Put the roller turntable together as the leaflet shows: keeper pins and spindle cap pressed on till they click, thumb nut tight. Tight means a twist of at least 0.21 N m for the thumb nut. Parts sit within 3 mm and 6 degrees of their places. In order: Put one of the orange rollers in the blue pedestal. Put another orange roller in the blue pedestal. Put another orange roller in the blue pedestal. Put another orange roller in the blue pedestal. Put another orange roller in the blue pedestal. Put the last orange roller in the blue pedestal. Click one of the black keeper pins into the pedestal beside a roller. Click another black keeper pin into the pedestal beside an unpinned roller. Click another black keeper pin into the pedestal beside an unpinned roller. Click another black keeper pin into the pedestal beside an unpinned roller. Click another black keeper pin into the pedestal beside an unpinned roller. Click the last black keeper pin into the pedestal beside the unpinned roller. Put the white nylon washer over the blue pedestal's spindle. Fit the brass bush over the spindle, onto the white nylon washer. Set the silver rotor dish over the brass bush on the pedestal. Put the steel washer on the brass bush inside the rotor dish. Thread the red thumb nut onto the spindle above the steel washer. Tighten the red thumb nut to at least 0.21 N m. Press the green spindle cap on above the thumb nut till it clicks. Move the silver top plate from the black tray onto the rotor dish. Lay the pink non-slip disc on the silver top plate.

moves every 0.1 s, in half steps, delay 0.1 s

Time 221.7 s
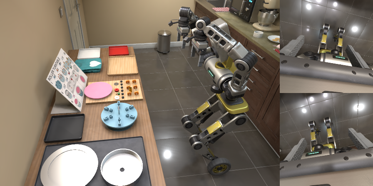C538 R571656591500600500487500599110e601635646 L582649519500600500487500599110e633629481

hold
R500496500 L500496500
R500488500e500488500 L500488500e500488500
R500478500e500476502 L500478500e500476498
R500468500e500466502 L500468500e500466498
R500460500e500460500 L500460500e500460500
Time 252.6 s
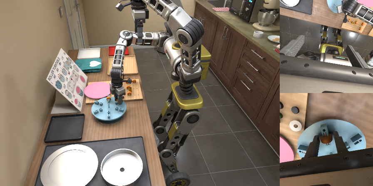C538 R466719508500600500560500420038e477638575 L499600485500600500487500599110e550579447

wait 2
R500476500
R501450504500498500500
R508438524500486500500
R516446549500472500500
R522466571500466500500
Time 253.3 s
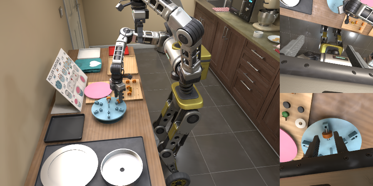C538 R466710510500600500564500423038e477633578 L499600485500600500487500599110e550579447

R528488586500466498500
R529498590500466498500
R529500590500466500500
R533502591502466500500e524490585
R533504591502464500500
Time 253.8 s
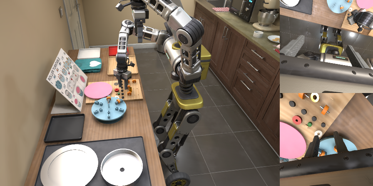C538 R474706535500600499587500450038e480628606 L499600485500600500487500599110e550579447

R535502593500464498500
R534500595500466498500
R534500597502466500500
R534500595502466500500e564506590
R535506593500466498500
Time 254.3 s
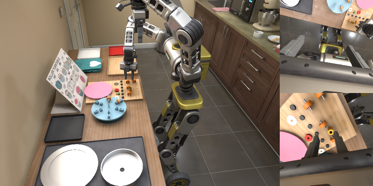C538 R482706558499600499598500478038e490629627 L499600485500600500487500599110e549580447

R532516587500466498500
R523546567502466500500
R513568541502468500500
R507558519502480500500
R501536506e498524502
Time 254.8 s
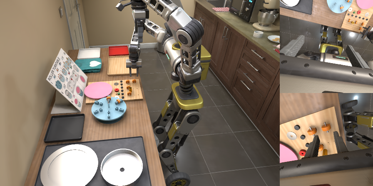C538 R489715578500600499600500510038e505637645 L499600485500600500487500599110e549580447

R500516500500498500500
hold
hold
R498514500500502500500
R498528500
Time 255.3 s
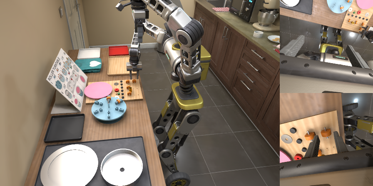C538 R489720579500600500599500513038e505640645 L499600485500600500487500599110e549580448

R500534500
R500532500
R500520500
hold
hold
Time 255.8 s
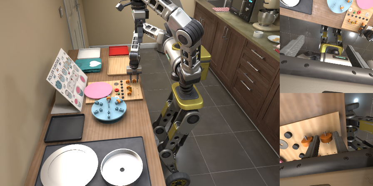C538 R489727579500600500599500513038e503643644 L499600485500600500487500599110e549580448

hold
R498500500500500498495
hold
R500500500500500500495
hold
R500500500500500500495
